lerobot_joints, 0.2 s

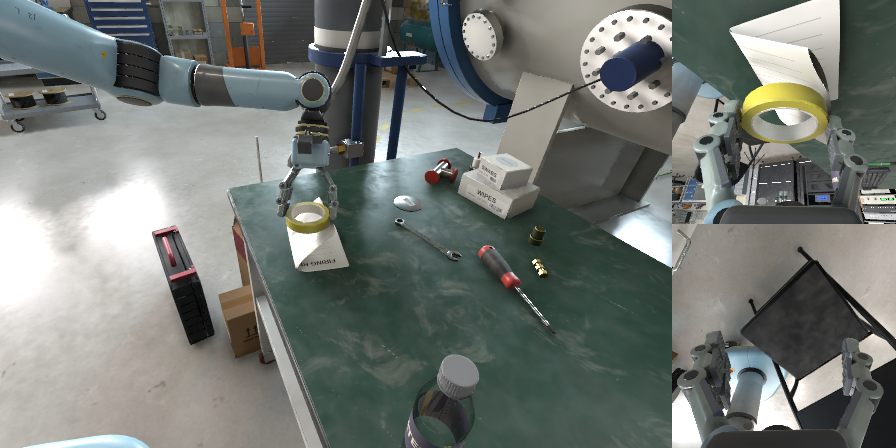R joints 52 0 49 0 -98 0, 629 -241 829, 0 0 -100, 0 -100 0, 104. L joints 12 59 69 84 -89 86, 409 560 839, 12 -42 -90, 97 25 1, 81. Torso joints 441. Camera 652 45 1222, -27 77 -58, 94 35 3
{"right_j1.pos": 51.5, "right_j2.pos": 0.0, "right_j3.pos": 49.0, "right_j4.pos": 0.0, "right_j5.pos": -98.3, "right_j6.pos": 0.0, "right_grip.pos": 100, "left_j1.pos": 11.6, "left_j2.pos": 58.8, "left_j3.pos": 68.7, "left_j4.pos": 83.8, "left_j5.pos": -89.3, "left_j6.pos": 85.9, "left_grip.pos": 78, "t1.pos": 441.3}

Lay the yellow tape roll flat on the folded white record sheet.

{"right_j1.pos": 51.6, "right_j2.pos": 0.0, "right_j3.pos": 48.9, "right_j4.pos": 0.0, "right_j5.pos": -98.3, "right_j6.pos": 0.0, "right_grip.pos": 100, "left_j1.pos": 16.0, "left_j2.pos": 54.3, "left_j3.pos": 62.4, "left_j4.pos": 77.8, "left_j5.pos": -90.0, "left_j6.pos": 81.9, "left_grip.pos": 69, "t1.pos": 441.4}
